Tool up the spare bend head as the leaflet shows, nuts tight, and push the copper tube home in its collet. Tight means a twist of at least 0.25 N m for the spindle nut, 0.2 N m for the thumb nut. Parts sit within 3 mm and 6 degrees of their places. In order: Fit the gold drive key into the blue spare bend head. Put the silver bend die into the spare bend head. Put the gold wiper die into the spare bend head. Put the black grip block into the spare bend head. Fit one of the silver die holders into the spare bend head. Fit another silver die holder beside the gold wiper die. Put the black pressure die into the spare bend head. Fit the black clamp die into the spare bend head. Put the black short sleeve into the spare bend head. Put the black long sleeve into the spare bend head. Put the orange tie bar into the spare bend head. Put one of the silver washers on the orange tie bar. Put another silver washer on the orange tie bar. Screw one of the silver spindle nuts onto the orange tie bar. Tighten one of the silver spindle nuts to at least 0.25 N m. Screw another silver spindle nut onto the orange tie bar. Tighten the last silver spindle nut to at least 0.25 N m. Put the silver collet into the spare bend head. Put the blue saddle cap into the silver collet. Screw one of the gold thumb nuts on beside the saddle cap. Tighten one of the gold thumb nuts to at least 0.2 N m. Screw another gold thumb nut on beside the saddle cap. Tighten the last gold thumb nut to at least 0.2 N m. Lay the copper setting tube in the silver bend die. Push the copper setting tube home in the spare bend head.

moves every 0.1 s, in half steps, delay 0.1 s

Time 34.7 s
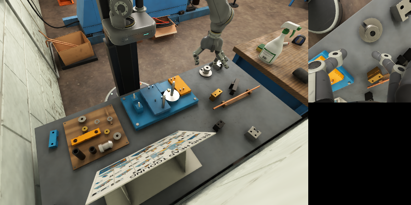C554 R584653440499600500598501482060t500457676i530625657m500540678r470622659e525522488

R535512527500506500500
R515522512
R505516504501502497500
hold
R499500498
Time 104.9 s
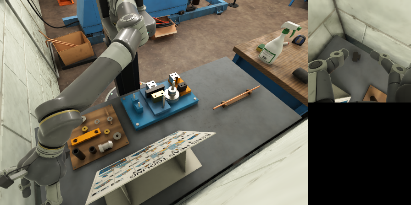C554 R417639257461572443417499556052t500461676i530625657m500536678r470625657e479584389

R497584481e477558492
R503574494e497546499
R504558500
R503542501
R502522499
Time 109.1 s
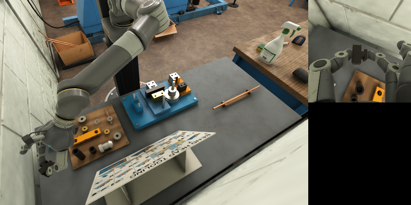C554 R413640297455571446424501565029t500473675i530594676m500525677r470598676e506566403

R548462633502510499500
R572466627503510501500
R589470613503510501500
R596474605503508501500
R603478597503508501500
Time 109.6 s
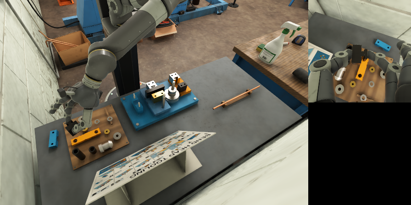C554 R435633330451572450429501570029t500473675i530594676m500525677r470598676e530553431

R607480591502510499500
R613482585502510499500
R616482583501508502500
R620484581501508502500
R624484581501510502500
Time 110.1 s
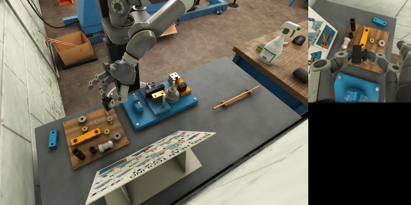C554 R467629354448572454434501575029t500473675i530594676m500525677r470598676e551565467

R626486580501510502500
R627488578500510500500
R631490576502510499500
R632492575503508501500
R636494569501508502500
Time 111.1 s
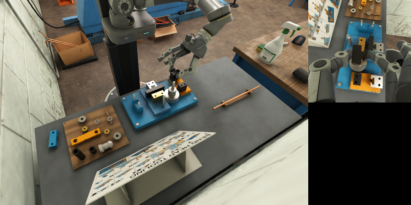C554 R542627393441572463447500585029t500473675i530594676m500525677r470598676e552586513

R639522553501508502500
R633544545501506502500
R618574530498506501500
R603600520497506499500
R574608511499504498500
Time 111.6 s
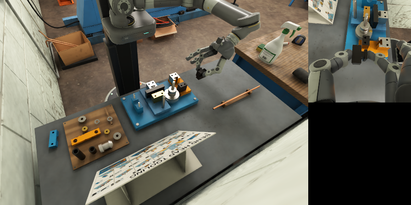C554 R572643403438570466452500588029t500473675i530594676m500525677r470598676e554594505

R546600505502502499500
R524584503
R512572501499500498500
R504554500
R501538502
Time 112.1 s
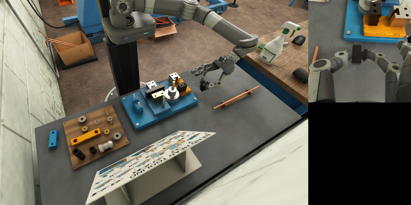C554 R579666404437570467453500588029t500473675i530594676m500525677r470598676e554606498

R500520500
hold
R500498500
hold
hold
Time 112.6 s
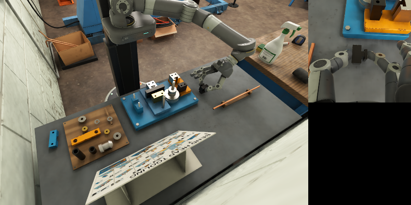C554 R579668404438571467453500588029t500473675i530594676m500525677r470598676e554608498

R500500500
R499504498502500499500
R497506499
R498506501503500501500
R499508503
R500508500
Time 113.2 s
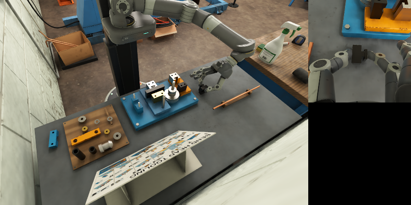C554 R579671404438571468453498588029t500473675i530594676m500525677r470598676e554609497

R500506500
R500504500
R500502500
hold
hold
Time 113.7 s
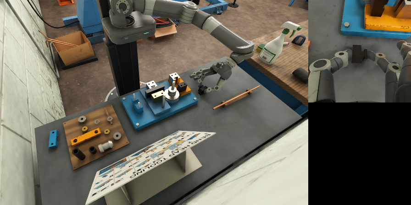C554 R579672404438571468453499588029t500473675i530594676m500525678r470598676e554609497

R500498500
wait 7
Rt500520493m500467486
R498502501t500508498m500487496
Rt500499500m500501500
R498500501t500498500m500502500
R497492499508494503500t500497500m500503500
R497480499515486503500t500497500m500503500
R500468500521476505500t500488500i500513494m500511500r500512493
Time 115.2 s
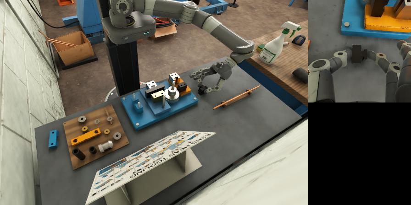C554 R579670404438572469448493585037t500469676i530594676m500529678r470598676e554607497

R500460500529468507500i500520489m500511500r500519488
R500454500536462508500m500509500r500520487
R499452498539456509500i500515490r500515489
R499452498540452511500t500498500i500511492r500509492
R499454498540450511500i500510493r500505495
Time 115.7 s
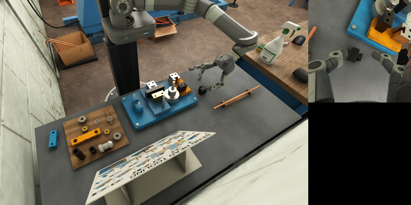C554 R579658404444578471423463552058t500458676i530619662m500540678r470621660e555589499

R498456496539450509500r500504497
R499458498538450507500
R499458498538450507500
R499460498538450507500i500501499
R500462496535448506500
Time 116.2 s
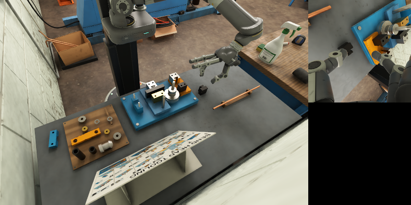C554 R579648404451583475414449498059t500458676i530623659m500540678r470625657e553568497

R498462496532446506500i500502498
R498462501532446506500e482440487
R498466501532446506500
R499468498532446506500
R499470498531446504500i500503497
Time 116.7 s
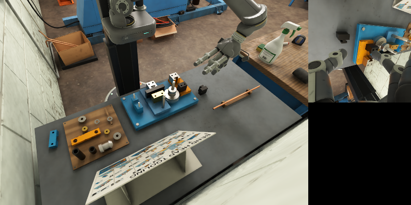C554 R579637404459589479438456435059t500458676i530623659m500540678r470625657e547550492

R499472498529444503500
R499476498529444503500
R500480500528444501500
R499484498526442502500
R497488499525442500500
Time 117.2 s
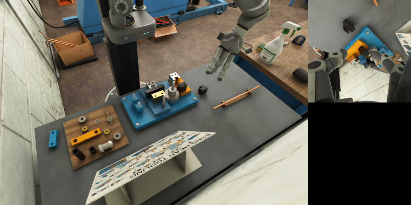C554 R579631404467593484486478404059t500458676i530622659m500540678r470625657e539536485

R499492498525442500500
R499494498522440499500
R497498499522440499500e475472479
R498502501520440499500
R499508498520440499500
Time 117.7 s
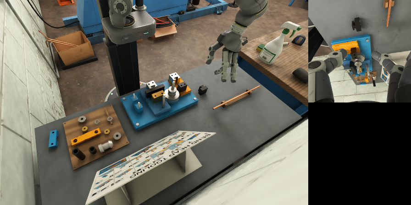C554 R579630404476596488543499410059t500458676i530622659m500540678r470625657e531527478

R499512498520440499500
R497516499519440497500
R497520499516440496500
R499524498515440494500
R497532499513438495500
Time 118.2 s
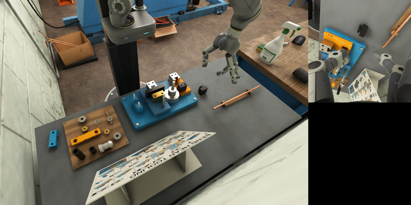C554 R578635404483598492583510445059t500458676i530622659m500540678r470625657e526522469

R497536499512438493500
R498540501512438493500e490498472
R499544498510438493500
R499546498510440493500
R497544499510442493500
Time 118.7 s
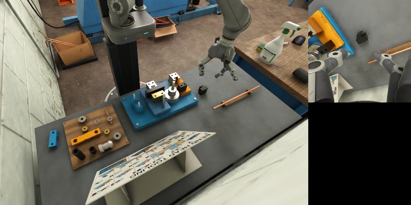C554 R578646403492600496600508504059t500458676i530622659m500540678r470625657e523522460

R497542499507450492500
R500536500503458494500
R500530500502466495500
R498522501502476495500
R497512499503488496500
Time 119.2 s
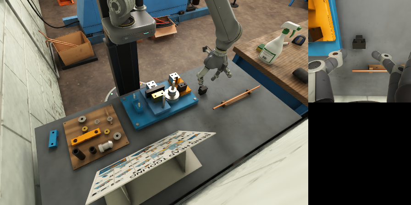C554 R578657403499600499589502545059t500458676i530622659m500540678r470625657e521524452

hold
hold
hold
R502514499
R501530497
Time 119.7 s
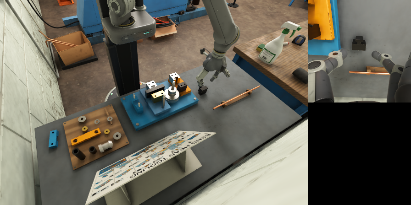C554 R578659403500600500588500548059t500458676i530622659m500540678r470625657e521525451

R501540497
R501540497
R498534496
R499528498
R500522500
